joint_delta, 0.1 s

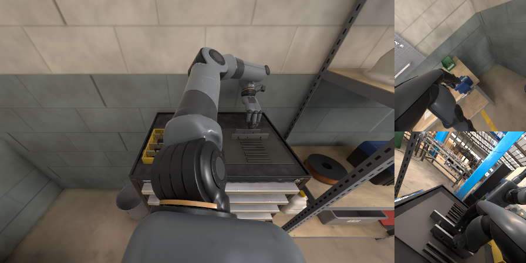R joints 150 103 62 60 17 104 -55, -158 -627 59, -1 18 -98, -13 98 18, 10, tips 16 34 123, 25 60 124, 6 60 124, -13 40 66. L joints 114 44 -57 81 -99 103 -119, 497 -42 338, 0 0 -100, -100 0 0, 96, tips 17 13 122, 29 -106 123, 6 -107 125, -18 -107 121. Torso joints 635. Head -85 39. Camera 57 -86 437, 7 -77 -63, -100 -9 0

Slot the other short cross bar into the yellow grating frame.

R501504503500500488499500t500500500i500500500m500500500r500500500
